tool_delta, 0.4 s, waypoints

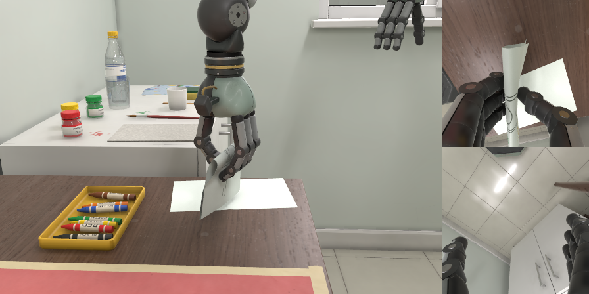R 424 82 1088, 0 100 0, -76 0 -66, 126, tips 0 -75 145, 23 74 147, 0 74 147, -23 74 147. L 5 246 693, 1 100 -1, -90 1 44, 0, tips 0 11 144, 23 -6 146, 0 -7 147, -23 -6 146. Camera 1088, 0 29 96, 100 1 0

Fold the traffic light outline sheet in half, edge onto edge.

R501500500500500500500 L523505501471505490500t500500500i500500500m500501500r500501499
